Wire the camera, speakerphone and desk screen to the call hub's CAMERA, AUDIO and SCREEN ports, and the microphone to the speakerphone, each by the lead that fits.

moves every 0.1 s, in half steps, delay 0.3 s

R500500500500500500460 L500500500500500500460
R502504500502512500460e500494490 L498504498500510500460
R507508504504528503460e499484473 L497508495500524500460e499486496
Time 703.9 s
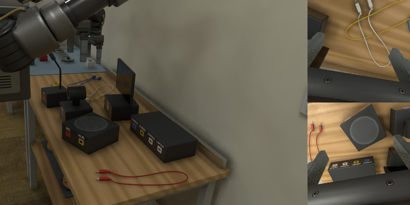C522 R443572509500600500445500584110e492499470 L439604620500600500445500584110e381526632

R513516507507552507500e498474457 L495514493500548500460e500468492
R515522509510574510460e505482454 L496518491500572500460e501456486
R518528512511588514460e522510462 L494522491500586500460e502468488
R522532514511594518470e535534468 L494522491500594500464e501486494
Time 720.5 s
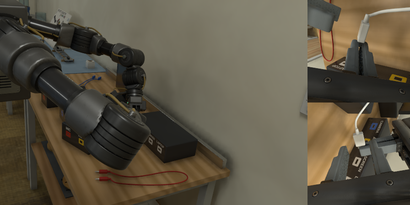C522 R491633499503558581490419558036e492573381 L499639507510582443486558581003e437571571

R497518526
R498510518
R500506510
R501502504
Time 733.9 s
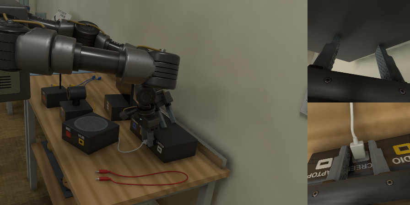C522 R513651512515598509448500586033e512559451 L534638532546582466560500580060e441564560

R496488499 L484372511502502498500
R495472497 L482366509506508499500
R490444490 L475368513515518497500e485394526
R483418482e503430482 L467376520524528492500e479390524
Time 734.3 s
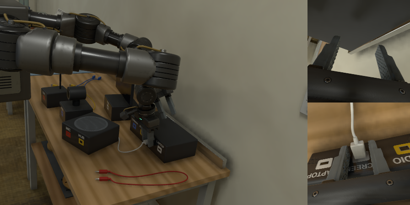C522 R513651512515598509448500586033e512559451 L533626532547582466559500580060e440555569

R482398466e502406470 L449396533530538492500
R483394450e497394453 L428420543534544492500
R496436471e496432471 L414450554536548493500
R512490513e498482512 L406472561538552491500
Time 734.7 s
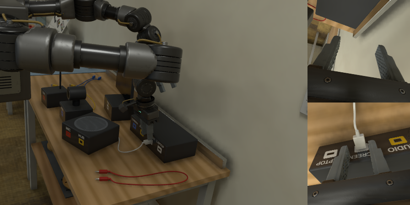C522 R511640510515598509448500586033e513551449 L528599536546583469568490573060e436534576

R514528533e499516535 L405494567540554494500
R504534533e500522533 L409508568540554496500
R494524519e500516520 L408516563539556498500
R493510507e500506510 L407520559539558500500
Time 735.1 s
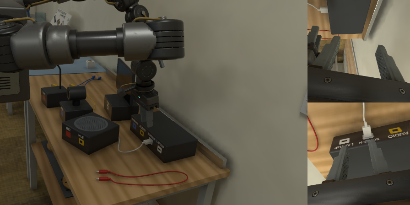C522 R510626505516598509448500586033e513537444 L511586546543588477586469540060e425517589

L409532559538560501500
L415544561538560501500
L419558557536558503500
L420568552536558505500
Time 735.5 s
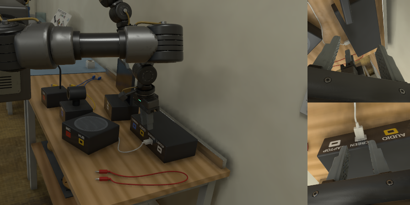C522 R511632510515598509448501585033e513540449 L492588559538591486592461493060e414508600

L429578541533556507500e495510513
L438588533533556509500e509522506
L452598527531552508500e520548510
L460604527527550509500e523572519
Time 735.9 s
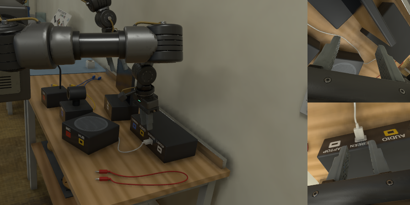C522 R510632510515598509448501586033e513540449 L474600571533594496579470446060e406507607

L468596526521542508500e519584526
L471590523517532507500e514584523
L479574514511522504500
R498500500 L487554504508512502500
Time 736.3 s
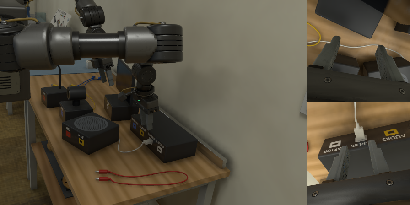C522 R510632509515598509448500586033e513540449 L463620577528596505552490415060e410516610

L496530499504504501500
hold
L500502500500500500500
hold
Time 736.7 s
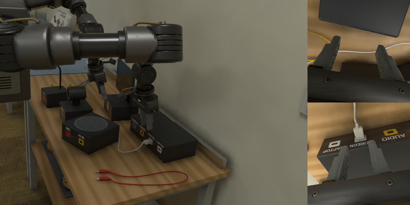C522 R510632510515598509448501586033e513540449 L459636581526596510536500407060e412530613

hold
L502502500
L502508500
L504522501
